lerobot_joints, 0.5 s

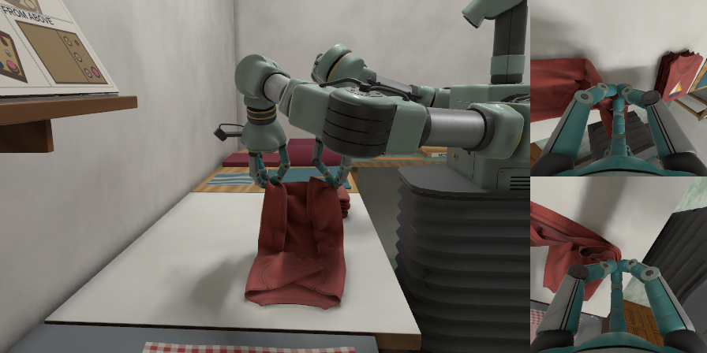R joints 109 -4 -89 93 -113 121 58, 386 81 168, 1 -16 -99, -100 4 -2, 1, tips 0 -11 145, 6 3 147, -8 1 146. L joints 95 32 -78 89 -107 102 -31, 542 85 167, 1 -38 -92, 54 -78 33, 2, tips 0 5 147, 7 -7 147, -11 -6 144. Torso joints 238. Base. Camera 420 1055 368, 12 -97 -20, -99 -12 -2
{"right_j1.pos": 108.7, "right_j2.pos": -3.9, "right_j3.pos": -89.2, "right_j4.pos": 93.0, "right_j5.pos": -112.7, "right_j6.pos": 121.1, "right_j7.pos": 57.9, "right_grip.pos": 1, "right_thumb_x.pos": 0.0, "right_thumb_y.pos": -10.5, "right_thumb_z.pos": 145.3, "right_index_x.pos": 5.9, "right_index_y.pos": 3.1, "right_index_z.pos": 147.3, "right_middle_x.pos": -7.9, "right_middle_y.pos": 0.7, "right_middle_z.pos": 146.2, "left_j1.pos": 94.9, "left_j2.pos": 31.9, "left_j3.pos": -78.4, "left_j4.pos": 88.7, "left_j5.pos": -106.8, "left_j6.pos": 102.0, "left_j7.pos": -30.7, "left_grip.pos": 1, "left_thumb_x.pos": 0.0, "left_thumb_y.pos": 5.2, "left_thumb_z.pos": 147.3, "left_index_x.pos": 6.7, "left_index_y.pos": -6.7, "left_index_z.pos": 147.1, "left_middle_x.pos": -10.6, "left_middle_y.pos": -6.2, "left_middle_z.pos": 143.8, "t1.pos": 238.4, "forward.pos": 0.0, "left.pos": 0.0, "turn_left.pos": 0.0}

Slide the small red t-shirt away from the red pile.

{"right_j1.pos": 112.7, "right_j2.pos": -9.8, "right_j3.pos": -89.7, "right_j4.pos": 84.0, "right_j5.pos": -110.5, "right_j6.pos": 123.6, "right_j7.pos": 53.1, "right_grip.pos": 16, "right_thumb_x.pos": 0.0, "right_thumb_y.pos": 8.8, "right_thumb_z.pos": 132.9, "right_index_x.pos": -23.9, "right_index_y.pos": -13.5, "right_index_z.pos": 121.8, "right_middle_x.pos": 20.2, "right_middle_y.pos": -11.9, "right_middle_z.pos": 123.3, "left_j1.pos": 95.4, "left_j2.pos": 36.7, "left_j3.pos": -75.8, "left_j4.pos": 88.0, "left_j5.pos": -103.1, "left_j6.pos": 102.7, "left_j7.pos": -35.4, "left_grip.pos": 16, "left_thumb_x.pos": 0.0, "left_thumb_y.pos": -19.2, "left_thumb_z.pos": 130.8, "left_index_x.pos": -21.4, "left_index_y.pos": 12.8, "left_index_z.pos": 123.0, "left_middle_x.pos": 12.0, "left_middle_y.pos": 6.9, "left_middle_z.pos": 127.5, "t1.pos": 238.4, "forward.pos": 0.0, "left.pos": 0.0, "turn_left.pos": 0.0}
